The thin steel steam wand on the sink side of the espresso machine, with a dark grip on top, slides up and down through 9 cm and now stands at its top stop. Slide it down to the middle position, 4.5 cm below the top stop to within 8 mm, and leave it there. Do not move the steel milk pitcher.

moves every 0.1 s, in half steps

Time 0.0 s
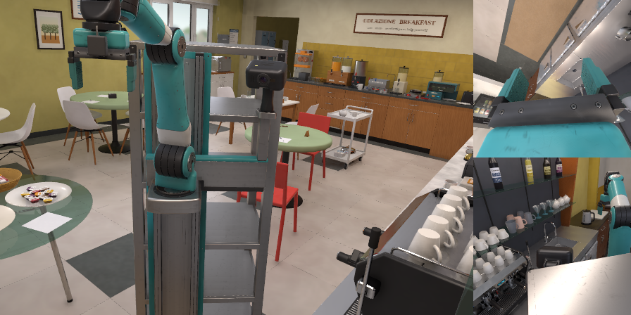C518 R440527440500600500600500510094e460507509

R503502498
R503504495
R510512484498496501500
R524522466494492502500
R538532445488488504500
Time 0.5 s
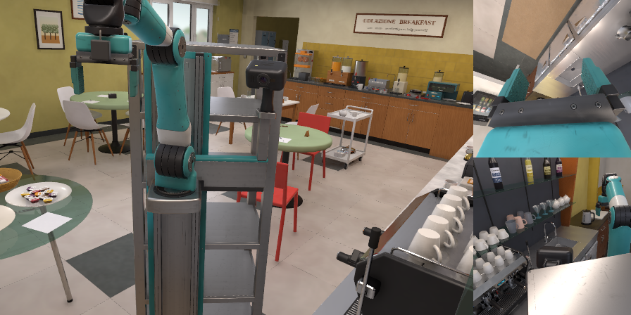C518 R443530435499600497599501514094e461507508

R557544427484484505500
R580554414480478503500
R604562402477474500500
R631570398473472498500
R666578406470470498500
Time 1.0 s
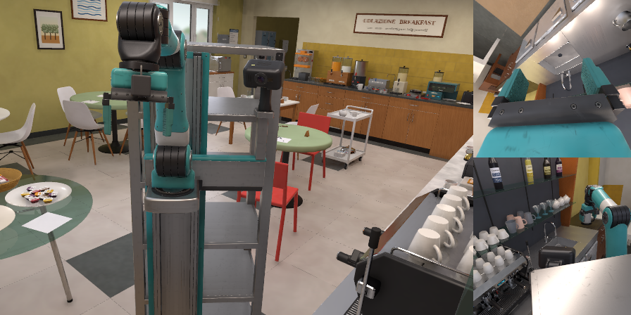C518 R467545412502597476593507535094e465509500

R689580419468466492500
R701578435469464486500
R707574461471464482500
R707568487473466478500
R688558511476468476500
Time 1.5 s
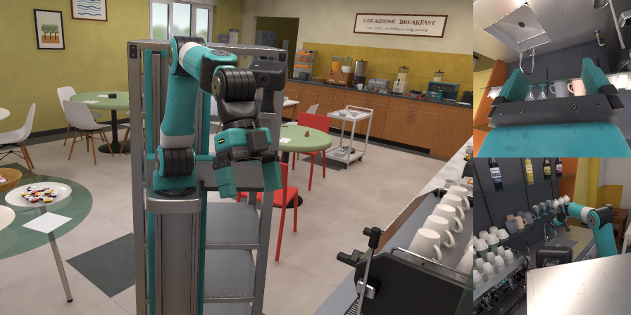C518 R523565401526586456579507561094e477512493

R675554534480470475500
R645542551484474474500
R629538553489478476500
R613532548491480482500
R588526537494486487500
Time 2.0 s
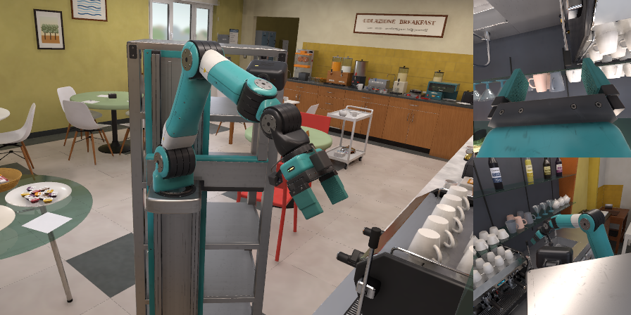C518 R558574415551573455565501576094e487514494

R558520525497490490500
R524510511
hold
R499500498
hold
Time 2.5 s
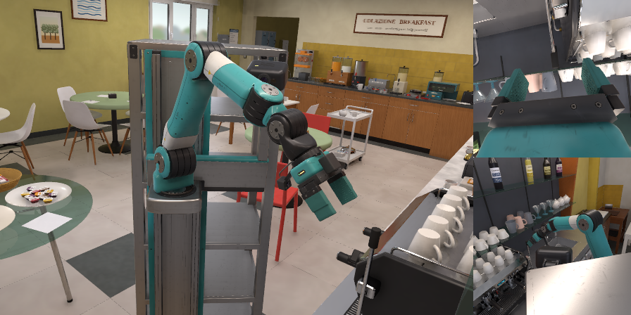C518 R562575418555571455563500578094e488514494

R508506497
hold
hold
R502504496
R505506496
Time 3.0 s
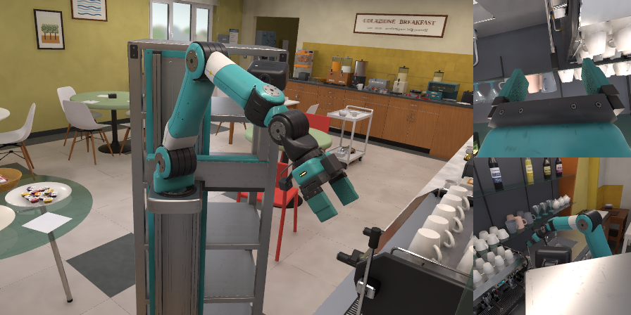C518 R563576417555571456563500578094e489515494

R506508495
hold
hold
hold
R523518484500500500468
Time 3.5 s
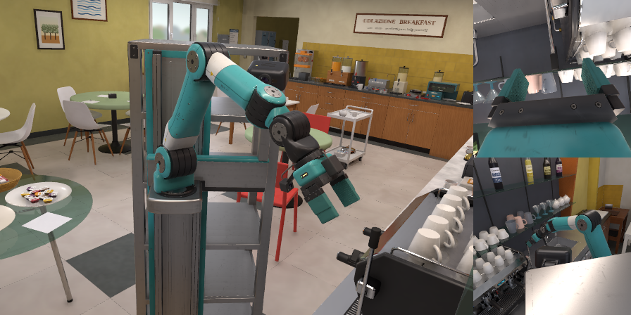C518 R564577417555571455563500578093e489515494

R544532468500500500460
R558542454500500500464
R563540450500500500479
R552536459
R536530469500500500495
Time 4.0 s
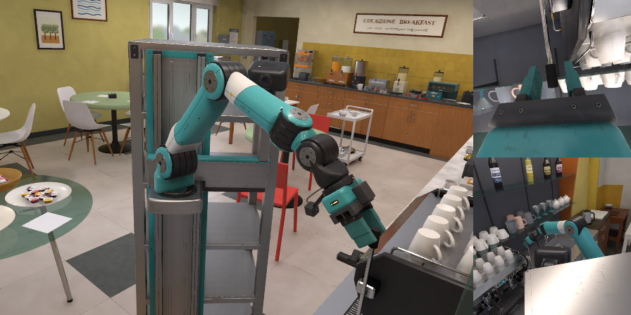C518 R578586406555571456563500578036e500525482

R522520480
R514514486
R511510491
hold
hold
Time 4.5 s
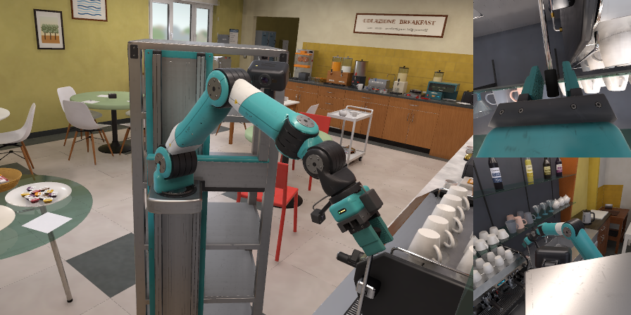C518 R580588404555571456563500578036e504529479

R503504498500500500464
hold
hold
hold
hold
R504512499
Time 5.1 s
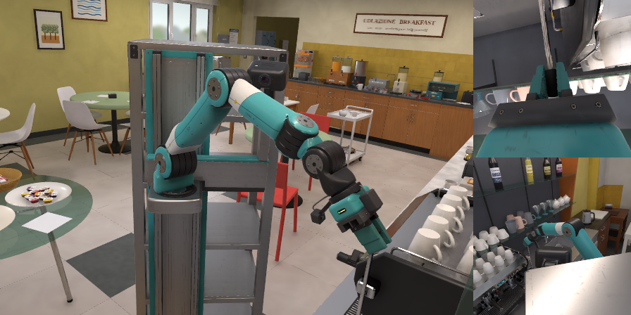C518 R580588404555571455563500578017e504529479

R506520498
R506530498
R506536498
R506536498
R506532498
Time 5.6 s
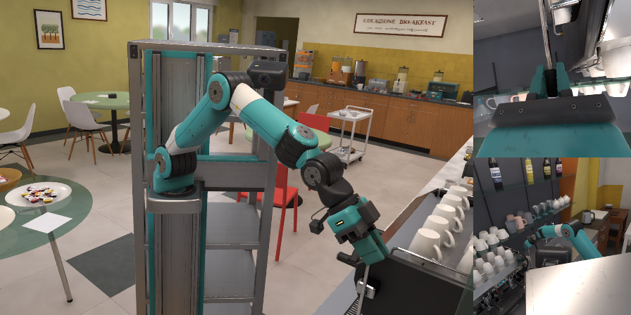C518 R580595404555571455563500578018e505531478

R506526498
R506522498
R506520498
R505518496
hold
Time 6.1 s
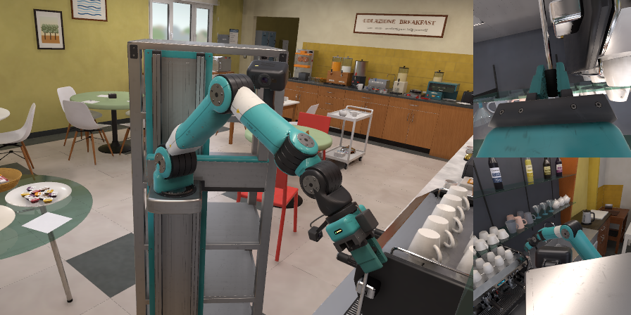C518 R580599404555571455563500578018e506532477

hold
hold
R508506497500500500521
hold
R505504496
hold
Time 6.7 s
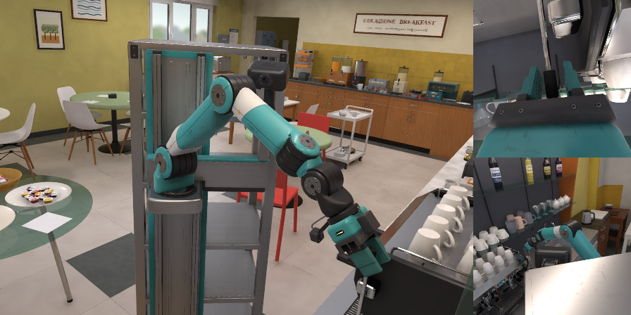C518 R581599403555571455563500578038e506532477

R491496505
R478484517
R461472531500500500511
R444462545
R437458550501500502534
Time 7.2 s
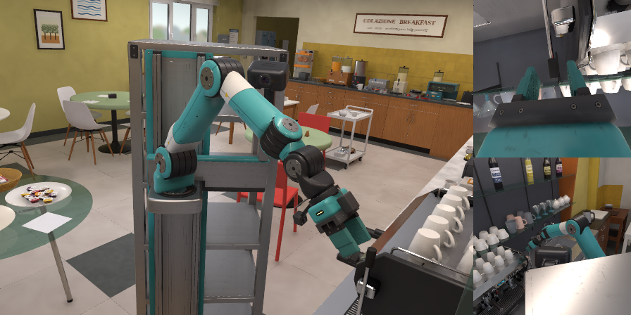C518 R570592412555570455563500578060e499523484

R439458549
R451466541501500502523
R467478529
R484492515
R497500502
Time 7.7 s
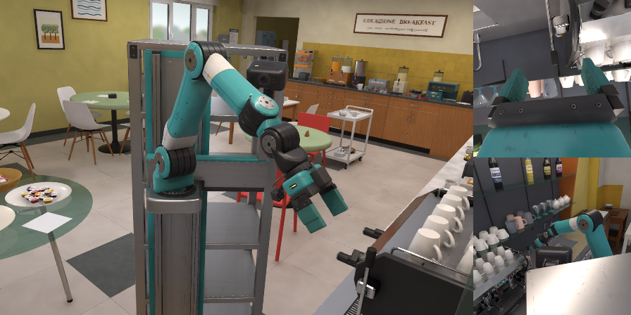C518 R559584421555571455563500578094e488514494

hold
hold
hold
hold
R502504499
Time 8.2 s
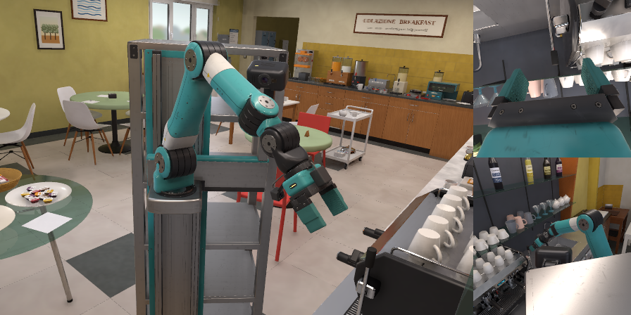C518 R559584420555571455563500578094e488514495

R500502497
hold
hold
hold
hold
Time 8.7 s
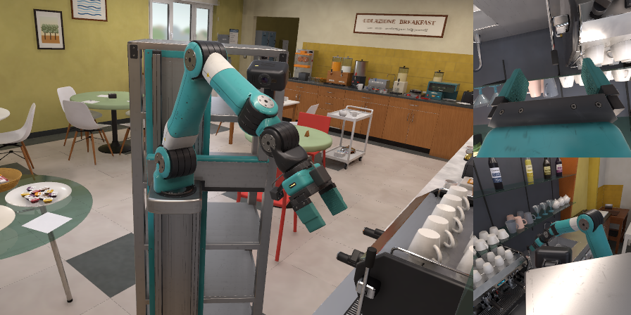C518 R559584420555571455563500578094e488514495

hold
hold
hold
hold
hold
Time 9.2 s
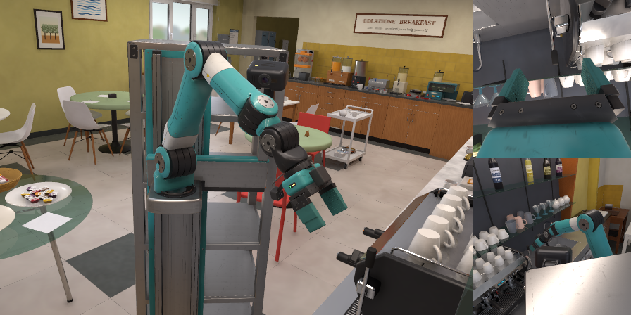C518 R559584420555571455563500578094e488514495

done
